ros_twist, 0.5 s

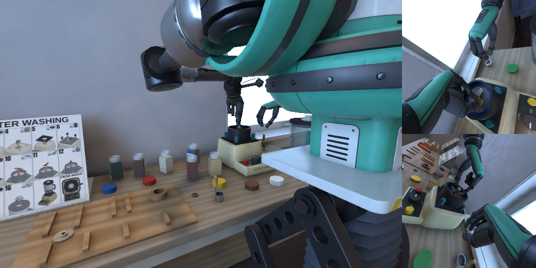R 540 -271 150, 12 24 -96, 42 87 26, 10, tips 15 35 124, 21 59 125, 4 60 125, -12 60 122, -27 62 109. L 524 -111 178, 0 0 -100, -76 65 0, 14, tips 15 -27 124, 15 -67 125, 6 -44 74, -10 -40 66, -21 -39 60. Base. Camera -214 372 343, 90 -36 -24, -38 -92 -3

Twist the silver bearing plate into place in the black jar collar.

right_twist: {linear: {x: 0.000, y: 0.000, z: 0.000}, angular: {x: 0.00, y: 0.00, z: 0.00}}
right_gripper: {position: 0.010}
right_thumb: {thumb_x: 0.000, thumb_y: 0.000, thumb_z: 0.000}
right_index: {index_x: 0.000, index_y: 0.000, index_z: 0.000}
right_middle: {middle_x: 0.000, middle_y: 0.000, middle_z: 0.000}
right_ring: {ring_x: 0.000, ring_y: 0.000, ring_z: 0.000}
right_little: {little_x: 0.000, little_y: 0.000, little_z: 0.000}
left_twist: {linear: {x: 0.000, y: -0.003, z: -0.011}, angular: {x: 0.00, y: 0.00, z: -0.10}}
left_gripper: {position: 0.014}
left_thumb: {thumb_x: 0.000, thumb_y: 0.000, thumb_z: 0.000}
left_index: {index_x: 0.000, index_y: 0.000, index_z: 0.000}
left_middle: {middle_x: 0.000, middle_y: 0.000, middle_z: 0.000}
left_ring: {ring_x: 0.000, ring_y: 0.000, ring_z: 0.000}
left_little: {little_x: 0.000, little_y: 0.000, little_z: 0.000}
cmd_vel: {linear: {x: 0.000, y: 0.000}, angular: {z: 0.000}}
